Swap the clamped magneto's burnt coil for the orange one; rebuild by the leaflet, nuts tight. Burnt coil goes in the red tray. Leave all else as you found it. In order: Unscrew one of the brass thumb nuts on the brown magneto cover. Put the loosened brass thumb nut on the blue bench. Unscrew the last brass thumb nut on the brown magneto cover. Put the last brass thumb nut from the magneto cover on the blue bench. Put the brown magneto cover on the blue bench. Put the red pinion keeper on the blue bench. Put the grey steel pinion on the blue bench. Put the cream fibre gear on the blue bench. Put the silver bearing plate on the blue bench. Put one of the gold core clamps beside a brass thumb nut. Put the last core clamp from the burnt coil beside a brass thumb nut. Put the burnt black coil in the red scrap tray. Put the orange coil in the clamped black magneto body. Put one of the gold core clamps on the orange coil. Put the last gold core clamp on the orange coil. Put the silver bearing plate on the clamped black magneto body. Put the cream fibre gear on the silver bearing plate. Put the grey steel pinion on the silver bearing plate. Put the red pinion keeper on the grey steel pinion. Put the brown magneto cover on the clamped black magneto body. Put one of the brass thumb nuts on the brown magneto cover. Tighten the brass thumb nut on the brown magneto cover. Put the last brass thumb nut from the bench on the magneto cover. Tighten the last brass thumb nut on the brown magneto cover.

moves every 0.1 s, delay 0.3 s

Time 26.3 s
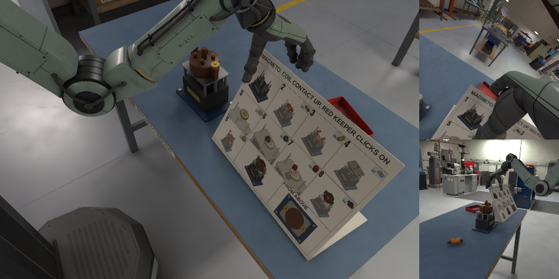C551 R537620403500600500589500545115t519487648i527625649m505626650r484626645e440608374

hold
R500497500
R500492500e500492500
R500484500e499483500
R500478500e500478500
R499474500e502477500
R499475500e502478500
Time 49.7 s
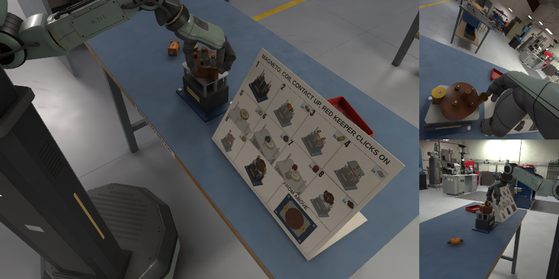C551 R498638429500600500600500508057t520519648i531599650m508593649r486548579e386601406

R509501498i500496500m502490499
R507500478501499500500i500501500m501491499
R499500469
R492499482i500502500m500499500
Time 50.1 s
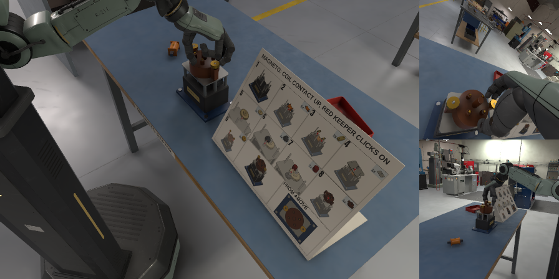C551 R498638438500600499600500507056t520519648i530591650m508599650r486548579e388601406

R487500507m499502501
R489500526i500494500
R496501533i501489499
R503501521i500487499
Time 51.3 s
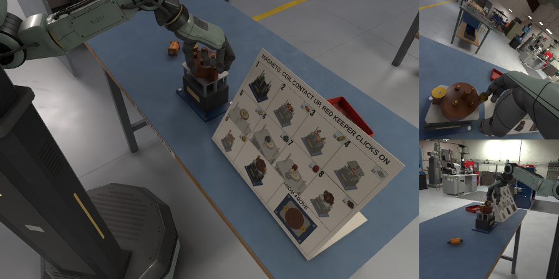C551 R498638429501600500600499508056t520519648i531600650m509590649r486548579e386601406

R509501498i500496500m502490499
R507500479i500501500m501491499
R499499470i500503500
R492499481m500499499
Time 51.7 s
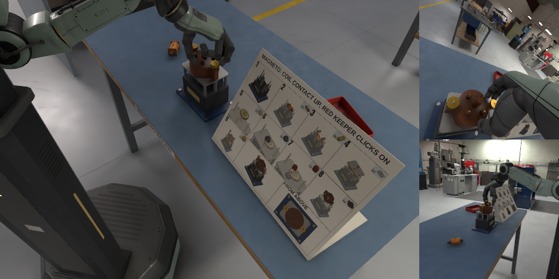C551 R498638438501600500600499508055t520519648i530590650m508597651r486548579e387601405

R486500506m500502500
R489500526i500494499
R496501534i501488499
R503502521i500487499
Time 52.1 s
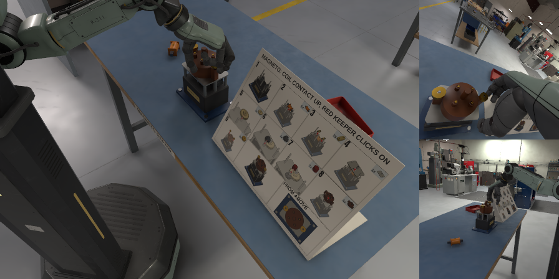C551 R498638429501600500600499508056t520519648i530599650m508590649r486548579e386601406

R509502496i500497500m501490499
R508500477i500501501m500492499
R500500470
R492500482i500502500m500499499
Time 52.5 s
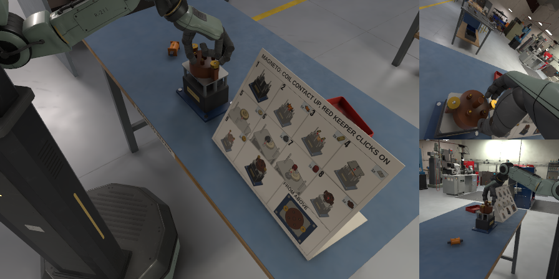C551 R498638438501600500600499508055t520519648i531590649m509596650r486548579e387601405

R486500507i499498499m500502500
R488500526i499495499
R496500534i500489499
R506502521i500487500
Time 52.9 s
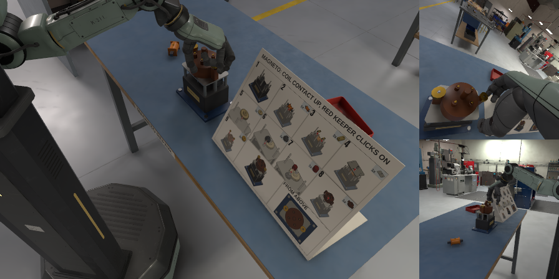C551 R498638429501600500600499508056t520519648i531599650m508591649r486548579e386601406

R516503497i500496500m501490499
R517501485i500501500m500493499
R510499490m500498500
Rm500501500
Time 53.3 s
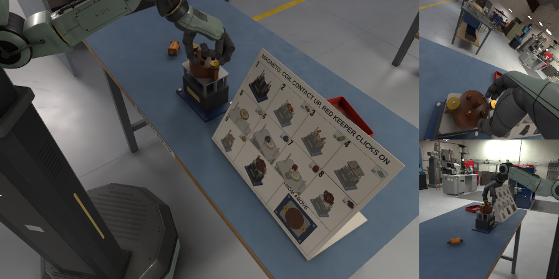C551 R499638438501600500600500508054t520519648i531590650m509595650r486548579e388601406

hold
hold
hold
Rt500502500i500499500m500499500
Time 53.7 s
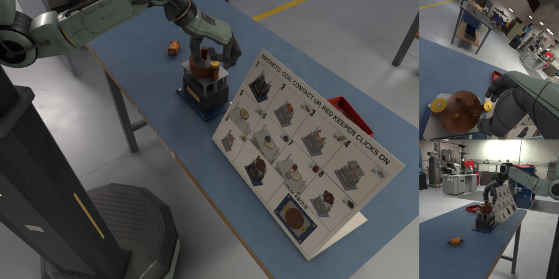C551 R503638434500600500600500508053t520519648i531592649m509592650r486548579e391601407

Rt500505500i500496500m500495500
hold
Rt500504500i500496500m500495500
Rt500503500i500496500m500495500
